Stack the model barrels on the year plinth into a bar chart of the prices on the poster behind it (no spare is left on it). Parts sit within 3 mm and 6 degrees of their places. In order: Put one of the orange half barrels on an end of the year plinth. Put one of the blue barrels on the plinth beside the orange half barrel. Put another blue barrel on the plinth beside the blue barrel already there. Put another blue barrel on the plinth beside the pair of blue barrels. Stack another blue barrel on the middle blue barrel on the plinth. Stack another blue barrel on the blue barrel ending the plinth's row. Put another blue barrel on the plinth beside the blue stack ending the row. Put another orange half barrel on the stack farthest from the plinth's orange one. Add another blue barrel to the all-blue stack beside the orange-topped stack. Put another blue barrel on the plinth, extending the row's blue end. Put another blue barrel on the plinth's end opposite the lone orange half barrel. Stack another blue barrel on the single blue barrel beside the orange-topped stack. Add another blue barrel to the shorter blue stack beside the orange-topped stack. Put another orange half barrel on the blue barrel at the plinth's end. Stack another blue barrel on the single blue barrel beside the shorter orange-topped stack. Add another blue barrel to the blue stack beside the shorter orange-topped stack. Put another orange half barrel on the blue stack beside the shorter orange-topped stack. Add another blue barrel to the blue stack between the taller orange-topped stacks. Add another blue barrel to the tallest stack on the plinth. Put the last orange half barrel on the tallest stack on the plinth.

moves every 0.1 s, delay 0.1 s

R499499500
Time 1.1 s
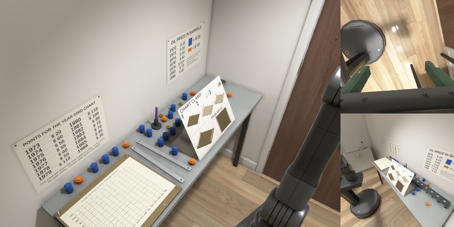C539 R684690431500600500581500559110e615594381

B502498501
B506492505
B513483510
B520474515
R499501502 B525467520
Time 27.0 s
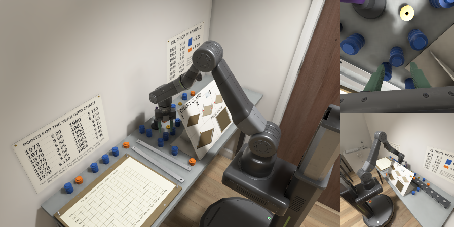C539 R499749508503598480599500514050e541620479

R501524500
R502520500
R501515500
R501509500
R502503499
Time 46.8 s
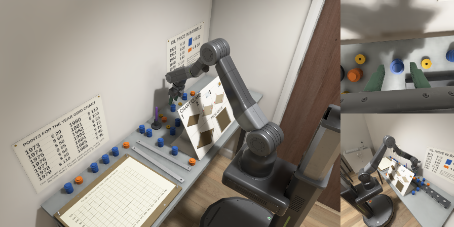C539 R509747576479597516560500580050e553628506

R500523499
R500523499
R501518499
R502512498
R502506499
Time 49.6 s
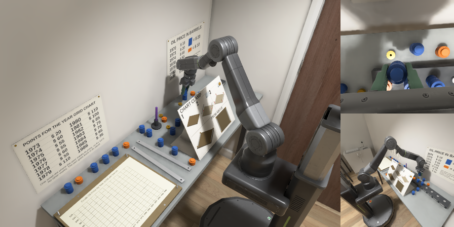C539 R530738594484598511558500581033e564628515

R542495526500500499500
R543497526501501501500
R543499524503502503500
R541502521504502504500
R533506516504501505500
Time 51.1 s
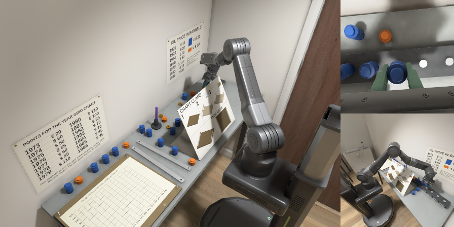C539 R564744615478596516560500580033e582635528

R501518498
R501515498
R500511498
R500506498
R500504498
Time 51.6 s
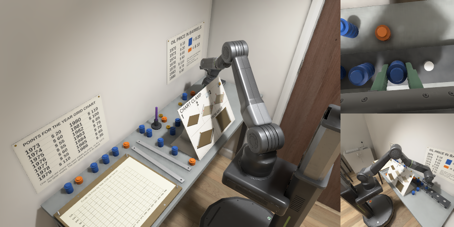C539 R564752615478596516560500580033e581639531

R500502498
hold
hold
R500499499
hold
hold
hold
R500499499500500500517
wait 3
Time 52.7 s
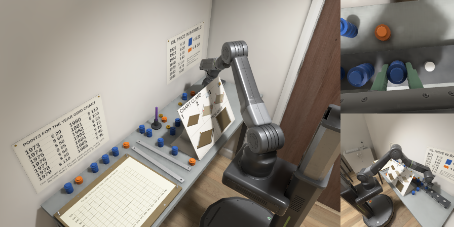C539 R564753615478596516560500580033e581640532

hold
hold
R501495498
R501487498
R502478498500499501500
R501470499500497501500
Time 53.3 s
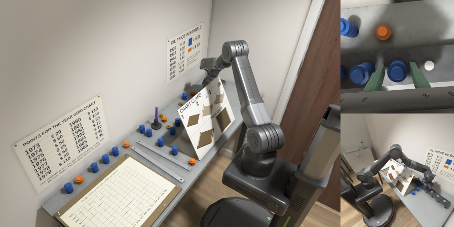C539 R564751615478596516560500580050e581638531

R502470498501494502500
R503481495502489503500
R507493488503485504500
R513497478503483505500
R519496468502483505500
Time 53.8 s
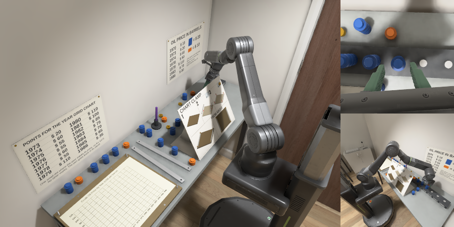C539 R566740613472595514546501589050e586632527

R523496461502483505500
R525498457501483506500
R526499457501483506500
R524500461501483505500
R519501466500483505500
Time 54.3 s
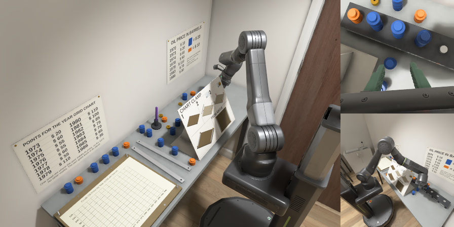C539 R579739593458591506516500599050e597622520

R515504472499484505500
R512509477499485505500
R509512482500489504500
R505512489500494502500
R502509494
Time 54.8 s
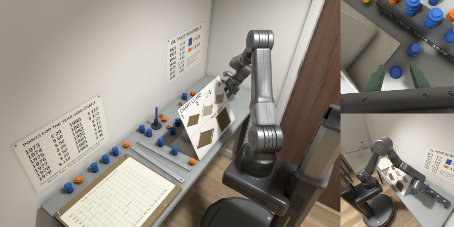C539 R587743579450587493488501599050e604622521

R500505498500499500500
hold
hold
hold
R500507499
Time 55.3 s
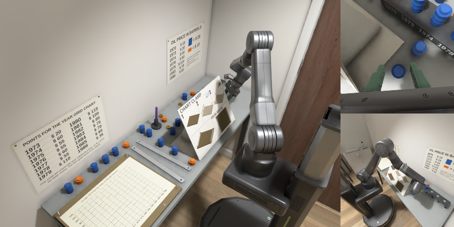C539 R588746578450586492485501599050e605624522

R501516500
R500523500
R499524499
R499521499
R500514499
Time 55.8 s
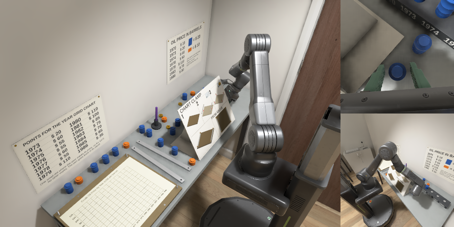C539 R587756578450586492486501599050e604629527

R500508499
R500503499
R500501499
hold
R500499499500500500460
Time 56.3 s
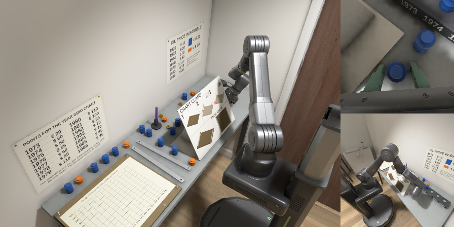C539 R587760578450586492486501599050e604632530

R500499499500500500460
R500499499500500500460
hold
R500499499500500500460
R500499499500500500490
R500499499501500500490
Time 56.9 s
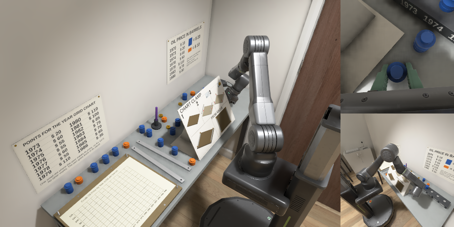C539 R587759578450586492486501599033e604632530

R500499499501500500490
hold
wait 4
R501489499
R501478500
R499469502500501500500
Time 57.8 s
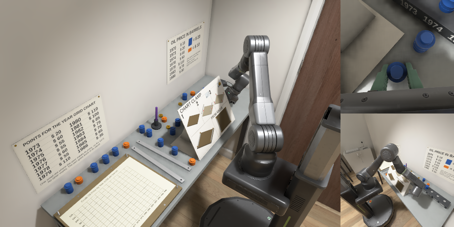C539 R587758578450586492486500599033e604631529

R496466505500503500500
R490468516500506500500
R483473527500509500500
R475477535500512500500
R469479538500514499500
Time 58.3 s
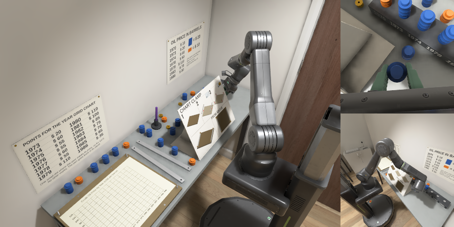C539 R583742585450586497494501600033e602624522

R464480535500515499500
R460481529501515499500
R459483518501515500500
R462486507501515501500
R472492500501513501500
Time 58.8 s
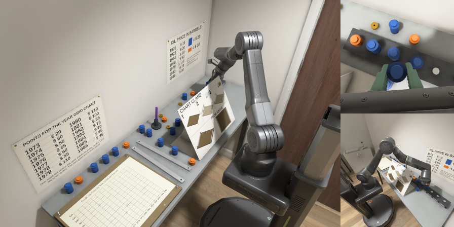C539 R563732602452587510522501598033e591624521

R481498498501510501500
R489506498500506501500
R495509498
R499507498
hold
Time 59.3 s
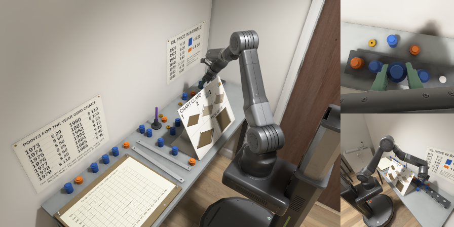C539 R553732602453587518537501593033e586623519

hold
R500498499
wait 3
R499499498
hold
hold
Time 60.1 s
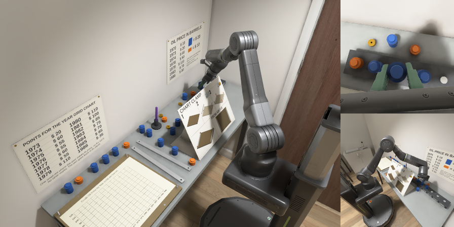C539 R553733602453587518537501593033e586623519

R501498499
hold
R501495500501499501500
R502489502502497503500
R502481504503494506500
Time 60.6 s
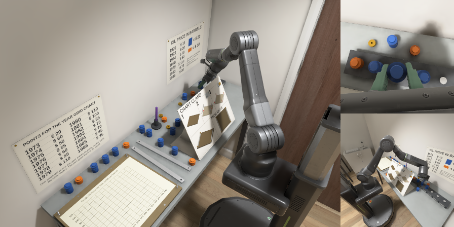C539 R553732602452586518536500593033e586623519

R502473506503491509500
R502478505503491510500
R502493500503493510500
R502508495503493510500
R501516491502492511500
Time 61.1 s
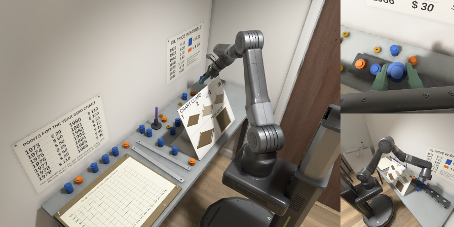C539 R554724604436576514522500598033e592622520

R501516492502493511500
R501511494502495508500
R500505496501497505500
hold
hold
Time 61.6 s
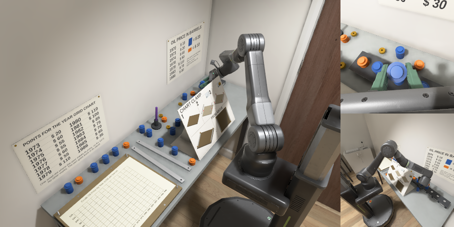C539 R554731602425565509512500599033e597628526

hold
R502498498499500495500
R502498498498500490500
R501499498498500487500
R499502498498499486500
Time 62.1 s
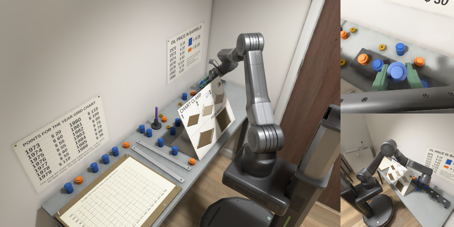C539 R555731602431572508512501599033e595627525

R496504499498499486500
R493505499499500486500
R495504499499500489500
R498502499500500492500
R501500499500500496500
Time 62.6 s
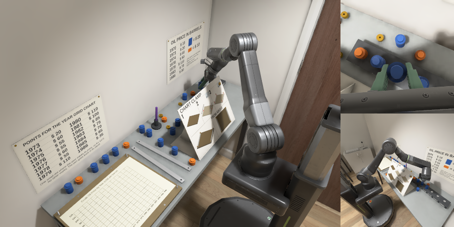C539 R553733602450586505512501599033e587627523

hold
R500499499
hold
hold
hold
R500504498500500501500
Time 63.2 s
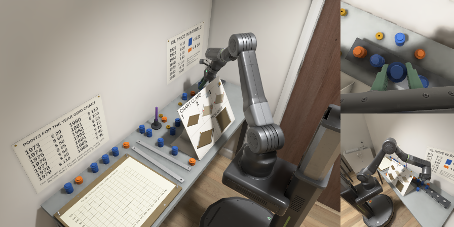C539 R553733602452588505512500599033e586627522

R500511498500500502500
R501515499
R502515500501500501500
R501511500
R500508499
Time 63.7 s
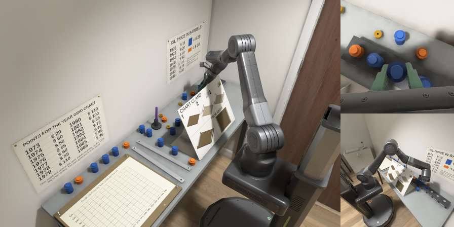C539 R553739602450587506512500599033e586630525

R500505499
R500504499
hold
hold
R500499499
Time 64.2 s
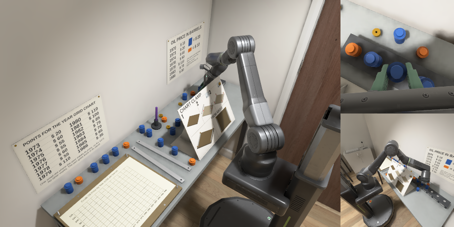C539 R553742602450586506512500599033e586631526

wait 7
R500499499500500500517
hold
hold
hold
hold
hold
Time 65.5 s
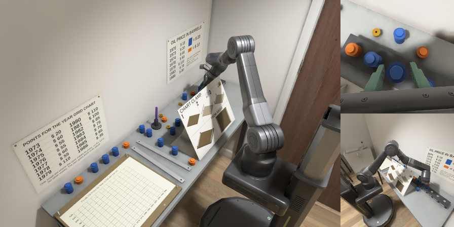C539 R553742602450587506512500599050e586631526

R500496498
R500488498
R499479497
R496470495499500498500
R491465493499500495500
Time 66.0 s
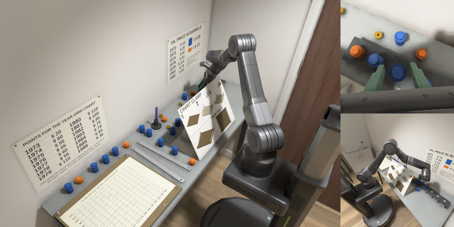C539 R552736601450587505512500599050e586628524

R482464488499500490500
R473467482498501487500
R467473475498502487500
R466478469498505488500
R466482463498507490500
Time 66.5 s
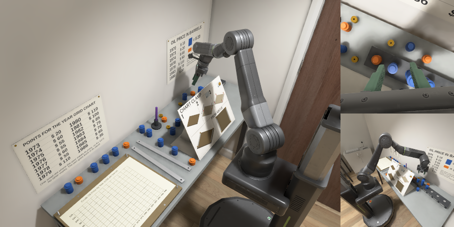C539 R540719592469595504514501599050e578619512

R467485460499509493500
R468490458499510495500
R468493456499511497500
R470495456499512498500
R472495456499512498500
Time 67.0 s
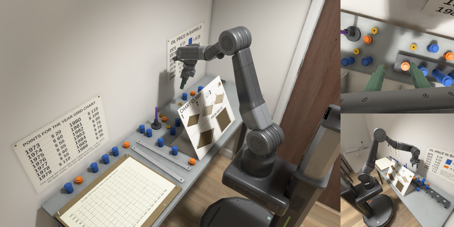C539 R522713569481598507533500594050e569610495

R472497455499512499500
R472499455499512499500
R473502455499512499500
R472504455500512500500
R468506456500512501500
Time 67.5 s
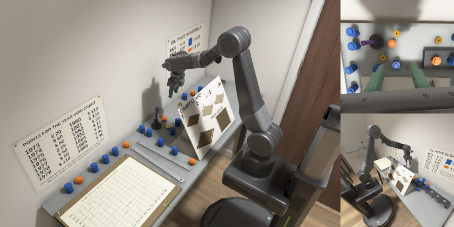C539 R507713545485598510554500584050e565606480

R464508459500511501500
R462512461501511502500
R463517464502511503500
R464521469502511503500
R466527476502510503500
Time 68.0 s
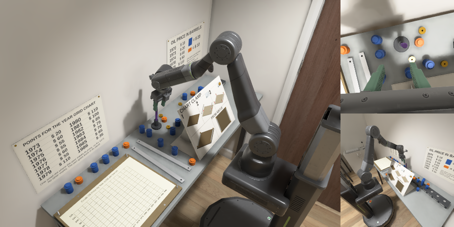C539 R487720523485598515571500571050e556607470

R472535483502508503500
R479540489502506502500
R488539494
R495533497501501501500
R499524499
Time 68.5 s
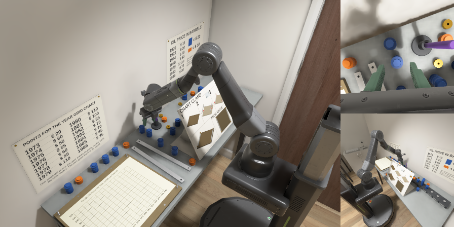C539 R475740516484597520578500562050e540617468

R499515500500500501500
R500507500
hold
hold
hold
hold
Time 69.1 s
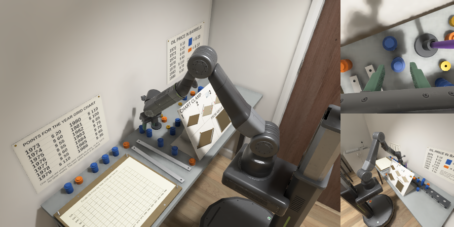C539 R475746516484597520578500562050e535621469

R501499501
hold
R502500501
hold
R501499500
hold
R501501500
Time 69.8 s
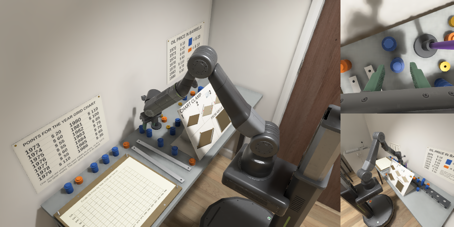C539 R475746516484597520578500562050e535621470

R501508500
R500516500
R500523500
R501524500
R502520500
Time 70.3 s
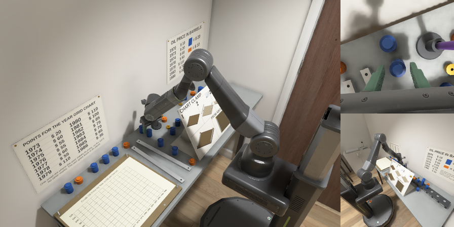C539 R474754516484597520578500562050e532625471

R502514500
R501508500
R500503500
hold
hold
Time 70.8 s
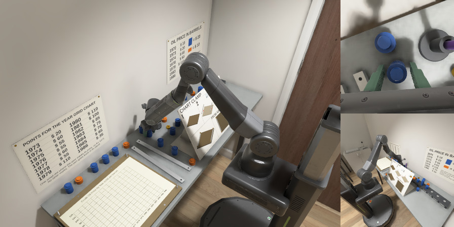C539 R474760517483597520578500562050e528629472

R501499500500501500460
R501499500500501500460
R501499500500500500460
hold
hold
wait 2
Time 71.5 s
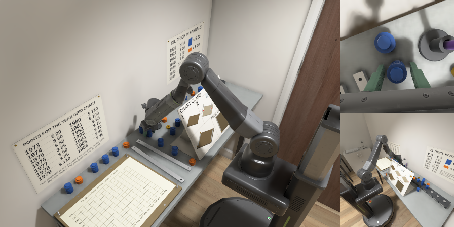C539 R475760517484597520579500562050e528630472

R501499500500500500461
hold
hold
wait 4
R501489499
R503476499
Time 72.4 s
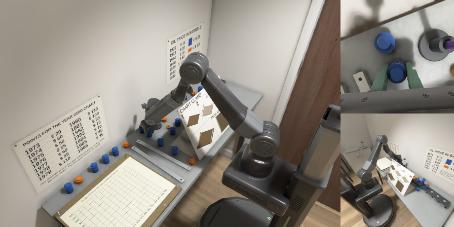C539 R475759517484597520579500562033e528630472

R507464501499500500500
R512458504497501498500
R521458508494501495500
R529462512492501493500
R535467519491501493500
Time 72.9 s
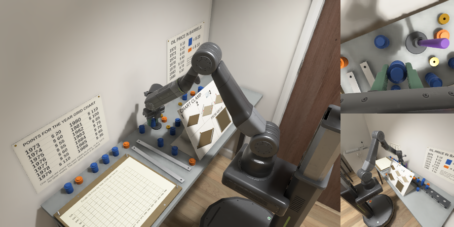C539 R481740519488598515579500561033e539618471

R539471524492501494500
R541475529494500496500
R541479533497498497500
R540483536499497499500
R538487538501497501500
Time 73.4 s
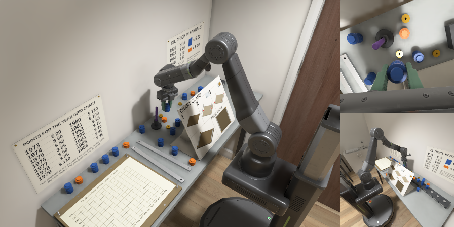C539 R502726535496600504579501562033e553611478

R536489540503496502500
R534489542504495502500
R533490543504495502500
R532491543503495502500
R532491543503495502500
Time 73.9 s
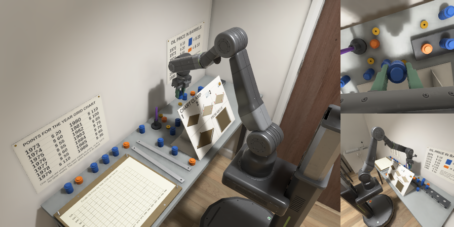C539 R520720558491599508573501568033e564609487

R532491544503495502500
R531492545502495501500
R530494545502495501500
R532496546502495501500
R534498545502495501500
